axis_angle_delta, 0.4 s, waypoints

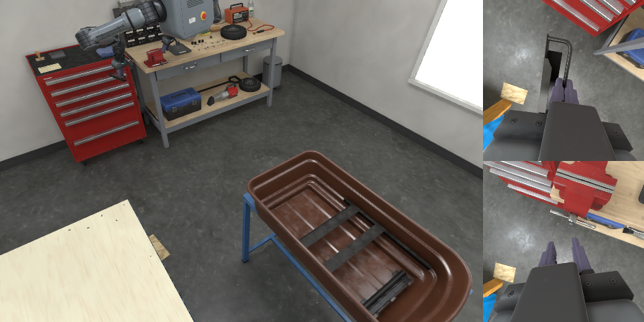R 426 -166 1085, 47 10 -88, 20 -98 0, 31. L 433 250 1049, 29 1 -96, 2 -100 0, 6. Base. Camera -1383 1363 2049, 43 -60 -68, -81 -58 0

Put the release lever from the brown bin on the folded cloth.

right position: 0.1 0.0 0.1
left position: 0.1 0.0 0.1; rotation: 0.87 -0.50 -0.02 0.1; gripper: 0.0
base: 11.6 -1.5 -2.1
